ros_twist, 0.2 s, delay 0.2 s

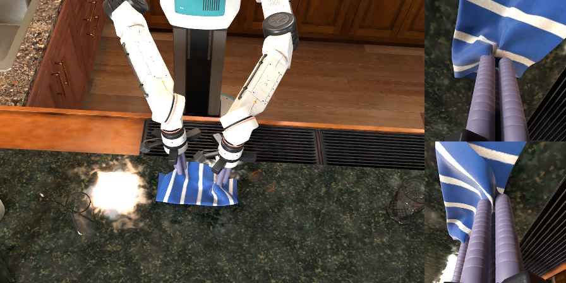R 815 -25 59, 11 14 -98, -50 -85 -18, 8. L 841 98 47, 11 -14 -98, -86 -51 -3, 8. Camera 1596 33 1218, -61 2 -79, -3 100 5

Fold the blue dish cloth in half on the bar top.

right_twist: {linear: {x: 0.000, y: 0.000, z: 0.000}, angular: {x: 0.00, y: 0.00, z: 0.00}}
right_gripper: {position: 0.004}
left_twist: {linear: {x: -0.001, y: 0.006, z: -0.005}, angular: {x: 0.00, y: 0.00, z: 0.00}}
left_gripper: {position: 0.004}
